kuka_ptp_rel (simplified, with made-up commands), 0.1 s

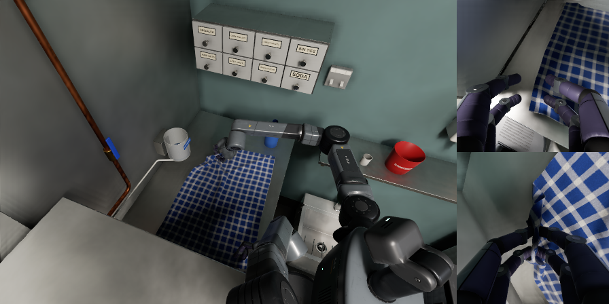R joints 76 78 -78 91 -117 67 52, 690 -529 63, 43 -29 -85, -71 47 -52, 0, tips 22 -4 176, 22 14 176, -22 11 176, -22 -7 177. L joints 138 -6 -121 124 -88 68 52, 390 -21 61, 56 25 -79, 38 -92 -2, 44, tips 22 32 176, 22 -31 176, -22 -32 176, -22 32 176. Torso joints 643. Camera 364 235 1078, 22 -60 -77, -93 -36 1

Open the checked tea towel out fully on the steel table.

R: PTP_REL {A1 0.02, A2 -0.97, A3 0.22, A4 -2.03, A5 2.78, A6 2.24, A7 -2.06}
L: GRIP(44.2)
